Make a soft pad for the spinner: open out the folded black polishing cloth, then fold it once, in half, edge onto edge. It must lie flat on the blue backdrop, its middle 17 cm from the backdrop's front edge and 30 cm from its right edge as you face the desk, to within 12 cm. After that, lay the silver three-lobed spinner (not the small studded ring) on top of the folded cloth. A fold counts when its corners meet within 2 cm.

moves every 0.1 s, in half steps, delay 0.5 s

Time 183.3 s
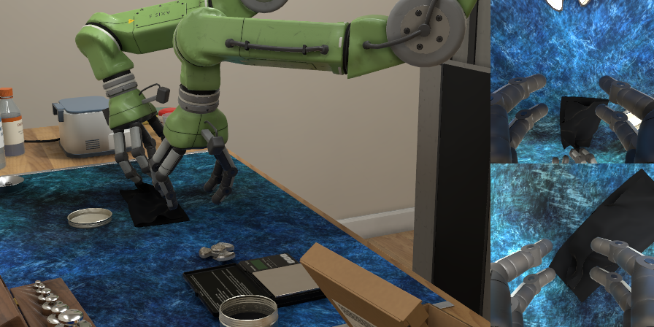C516 R454599582532594487463500407040t518472647i518528647m482528647r482472647e508517585 L477593530487597521409497458055t518536647i518464647m482464647r482536647e559527496

R492498499502534502500i500495500m500495500r500505500e503498504
R494498499502536502500t500503499i500496499m500496499r500504499
R494500499500536502500t500508498i500489497m500489497r500511497
R496502499500534502500t500501500i500499500m500499500r500501500
R496500499503534504500t500499501
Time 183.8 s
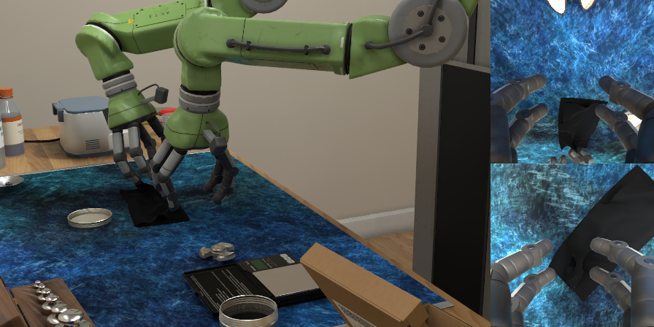C516 R453599582530594484454500411035t518475647i518526647m482526647r482474647e508517585 L477593530487597521409497458055t518536647i518464647m482464647r482536647e559527496

R500500498503534504500
R502502500500526502500
R504504499500518500500
R502510500500510502500
R500518500500504502500
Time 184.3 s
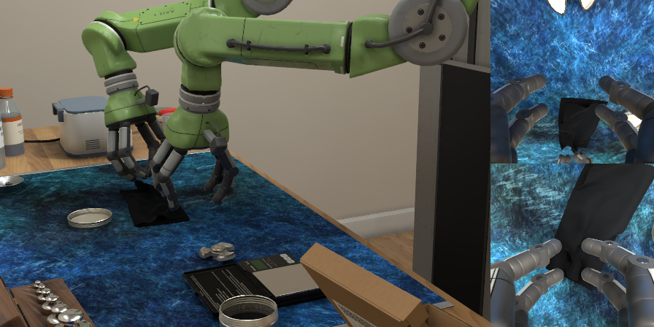C516 R451599581522595477427501431024t518480646i518520646m482520646r482480646e510518586 L477593530487597521409497458055t518536647i518464647m482464647r482536647e559527496

R500520500
R502516500
R504512497
R504508497
R502504500
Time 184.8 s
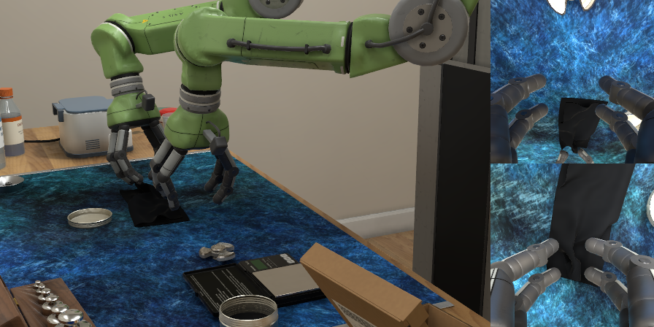C516 R451602581518595474418500443027t518478647i518522646m482522646r482478647e512520586 L477593530487597521409497458055t518536647i518464647m482464647r482536647e559527496

hold
hold
hold
R502500498t500497500i500503500m500503500r500497500
R499500496
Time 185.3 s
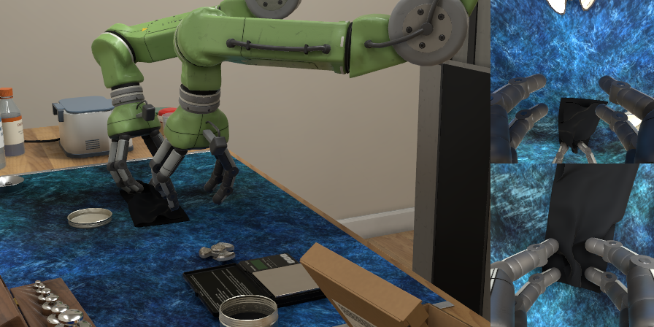C516 R450605581518595474418500443027t518478647i518522646m482522646r482478647e512520586 L477593530487597521409497458055t518536647i518464647m482464647r482536647e559527496

R497498496t500495500i500505500m500505500r500495500
R497498496t500498499i500502500r500498500
R497500494t500495499i500505500m500507500r500495500
R497498494t500498500i500502500r500498500
R497498496t500495500i500506500m500509500r500494500
R495498497i500503500r500496500
R497498496t500494500i500506500m500506500r500494500
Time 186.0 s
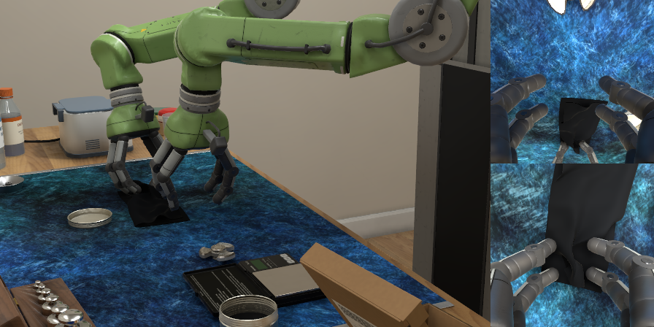C516 R450606581518595475418500443036t518474647i518526647m482526646r482474647e511520586 L477593530487597521409497458055t518536647i518464647m482464647r482536647e559527496

R497500496t500497500i500503500m500502500r500497500
R497500496t500495500i500506500m500503500r500494500
R497498496i500504500
Rr500496500
R502496498r500497500
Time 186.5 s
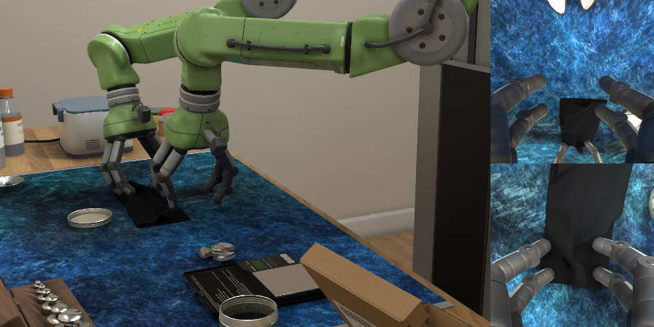C516 R448606580518595475418500443047t518468646i518531647m482534646r482469647e509520586 L477593530487597521409497458055t518536647i518464647m482464647r482536647e559527496

R502488500r500499500
R502478500
R502470500
R504468499
R502478498
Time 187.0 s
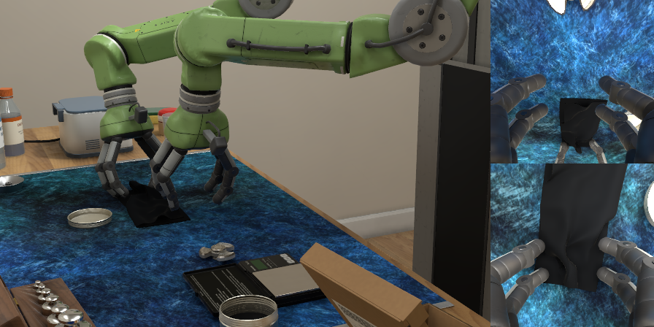C516 R447606579518595475418500443057t518463646i518536647m482537646r482463646e509520586 L477593530487597521409497458055t518536647i518464647m482464647r482536647e559527496

hold
hold
R502498500
R502498500500498500500t500502500i500497500m500498500r500503500
R504496501500492500500t500508500i500492500m500492500r500508500
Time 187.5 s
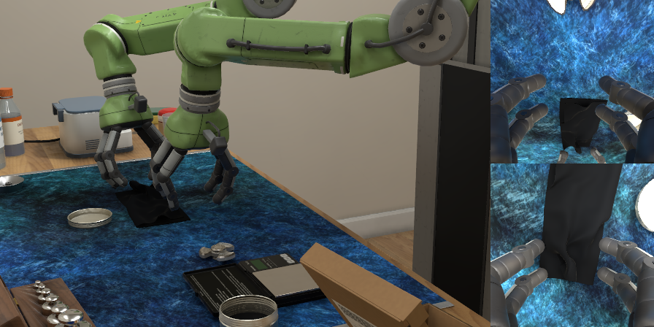C516 R448599579517595474418500443057t518463646i518537647m482537646r482463646e511519586 L477593530487597521409497458055t518536647i518464647m482464647r482536647e559527496

R506496501500484500500t500512500i500488500m500488500r500512500
R508496499500478500500t500512500i500488500m500489500r500512500
R506496499500478500500t500511500i500489500m500489500r500512500
R506496499500478500500t500502499i500496499m500496499r500504499
R506496499500478500500t500507498i500488497m500488497r500511497
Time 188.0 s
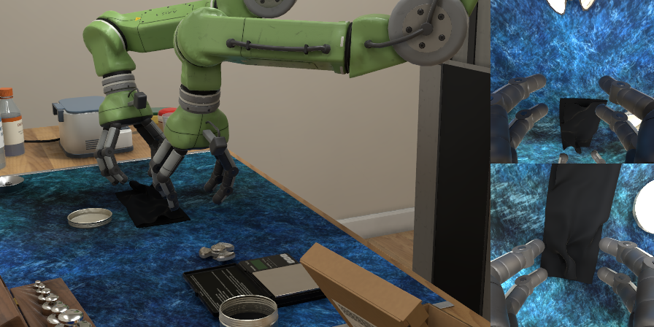C516 R447599579518595475418500442055t518464646i518536647m482536646r482464646e510519586 L477593530487597521409497458055t518536647i518464647m482464647r482536647e559527496

R506498501500478500500t500502500i500498500m500497500r500503500
R504498499500480500500t500502500i500496499m500497500r500504499
R504498499500480500500t500507498i500490497m500491498r500511497
R502498498500478500500t500500501i500499500m500499500r500501500
R502498498500478500500t500505499i500492498m500492498r500507498
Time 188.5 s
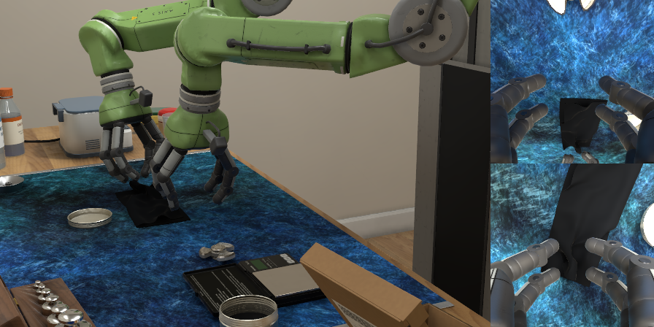C516 R449599579523595479431500427027t518478646i518521646m482522646r482478646e509518585 L477593530487597521409497458055t518536647i518464647m482464647r482536647e559527496

R504498497502480500500t500496502i500507503m500506503r500493503
R504504499500488500500
R502512500500496500500
R502518498
R501518496m500501500
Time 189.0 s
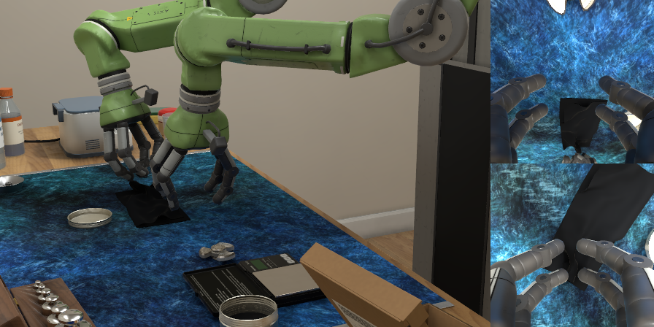C516 R449599579527595483447500415012t518484645i518512644m482514644r482487644e506517585 L477593530487597521409497458055t518536647i518464647m482464647r482536647e559527496

R502518498i500501500
R500514498
R501512496
R501510494
hold
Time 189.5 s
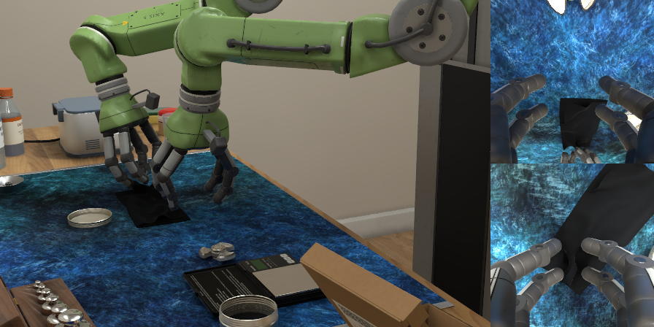C516 R450602579528595486454500411021t518481647i518518647m482519647r482482647e505517584 L477593530487597521409497458055t518536647i518464647m482464647r482536647e559527496

hold
R502500500
hold
hold
R502500502t500497500i500502500m500503500r500497500
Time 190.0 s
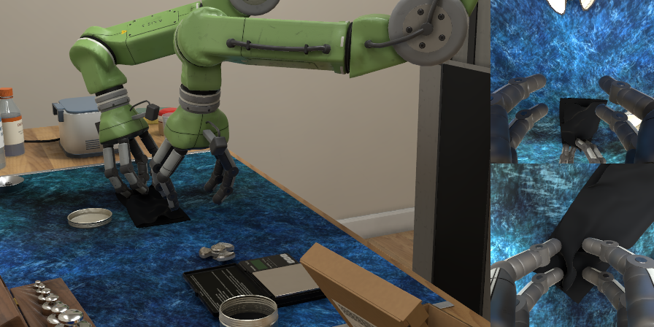C516 R449606578528595486454500411021t518481647i518519647m482519647r482481647e503518584 L477593530487597521409497458055t518536647i518464647m482464647r482536647e559527496

R505500503i500503500m500504500
R505500505t500496500i500504500m500506500r500494500
R505500505t500498500r500497500
R505500503t500496500i500504500m500507500r500495500
R505498503r500496500
R505498503t500495500i500505500m500509500r500492500
R505500503t500498500i500503500m500506501
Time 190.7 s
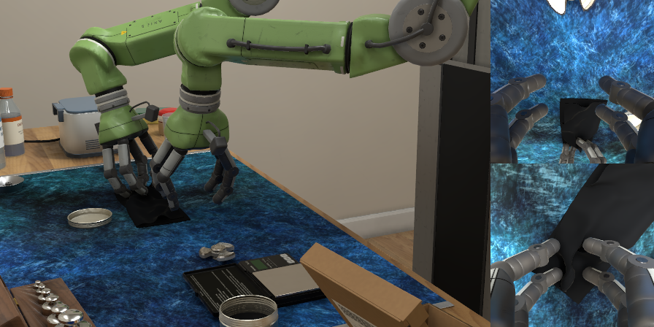C516 R449606579528595486454500411026t518479647i518521647m482521646r482479647e504518584 L477593530487597521409497458055t518536647i518464647m482464647r482536647e559527496

R505500503t500496500i500505500m500508500r500495500
R505498505
Rt500495500i500505500m500508500r500497500
R505500503t500497500i500503500
R505500503t500496500i500504500m500502501r500496501
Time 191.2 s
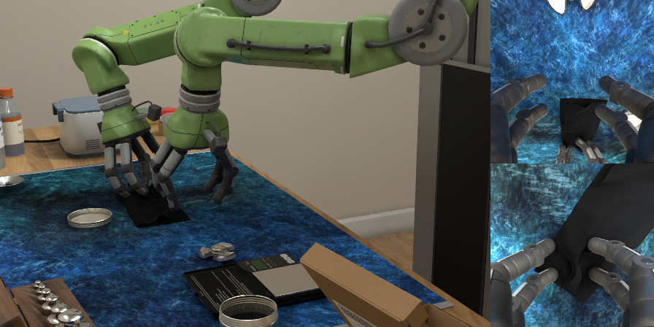C516 R450606580528595486454500411038t518473647i518527647m482529646r482472646e504518585 L477593530487597521409497458055t518536647i518464647m482464647r482536647e559527496

R505498505t500497500i500503500r500497500
R505498505t500495500i500505500m500502501r500495500
R505500503r500495500
R504500501t500498500r500497500
R504498499r500499500
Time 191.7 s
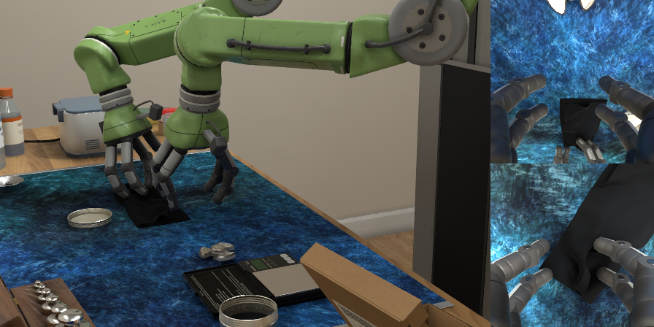C516 R450606581528595486454500411048t518468647i518532647m482537646r482468646e505518585 L477593530487597521409497458055t518536647i518464647m482464647r482536647e559527496

R502490500m500499500
R502480500
R502470500m500498500
R502466498
R502478498
